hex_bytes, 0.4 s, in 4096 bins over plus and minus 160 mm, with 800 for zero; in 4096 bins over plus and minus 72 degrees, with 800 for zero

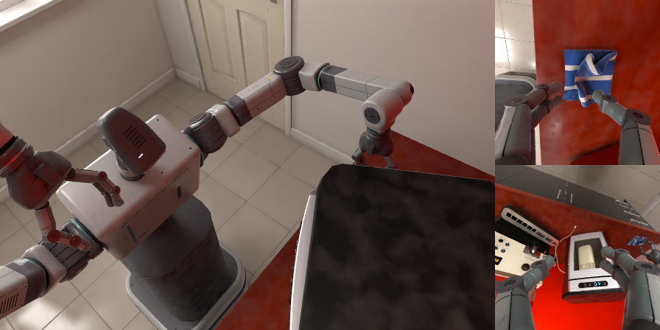R -301 506 300, 47 87 -18, 36 0 93, 69, tips 0 -44 146, 12 43 146, -12 43 147. L 294 874 648, 8 99 -6, 80 -10 -60, 45, tips 0 31 146, 12 -31 146, -12 -31 146. Camera 1868, -7 78 62, 100 9 0

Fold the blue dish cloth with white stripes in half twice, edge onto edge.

80080080080080080072E80080080080080080080080080080A7FA744780801801A3E800800800800800800800800800
